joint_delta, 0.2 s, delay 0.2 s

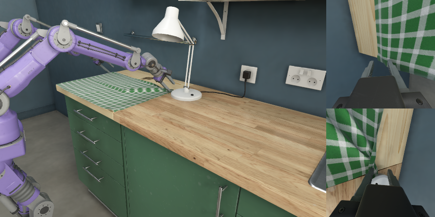R joints 14 49 108 16 43 -111, 787 -337 33, 70 0 -71, 71 0 70, 39. L joints 8 47 111 10 41 -102, 787 266 32, 71 0 -70, -70 0 -71, 39. Torso joints 324. Camera -176 -1205 445, 66 64 -39, 70 -72 0

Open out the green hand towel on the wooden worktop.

R494433441441547540501 L499435431481560514501 T499
